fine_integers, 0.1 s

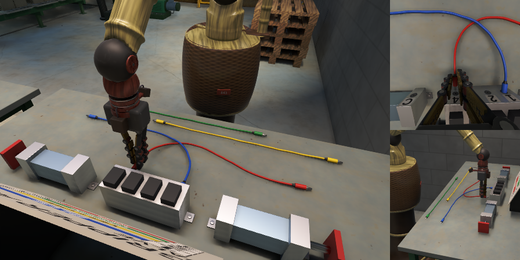R 646 -299 58, 0 1 -100, 33 94 1, 12. Camera 1090 -160 518, -78 3 -63, 3 100 2
64587,-29948,5801,-5325,-30955,-108,1242

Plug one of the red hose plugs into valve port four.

65130,-30111,5785,-5328,-30948,-111,0
